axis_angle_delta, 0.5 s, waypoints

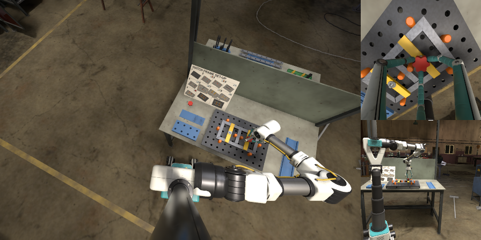R 352 -515 928, 0 0 -100, -100 0 0, 39, tips 0 -25 198, 23 13 199, -22 13 199. Base. Camera 28 -7 2043, 36 4 -93, 11 -99 -1

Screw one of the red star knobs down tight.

position: 0.0 0.0 -0.2; rotation: 0.00 0.01 -1.00 16.8; gripper: 2.4; thumb: 0.0 1.7 -0.5; index: -2.3 -1.4 -0.8; middle: 2.3 -1.4 -0.8
base: 0.0 0.0 0.0
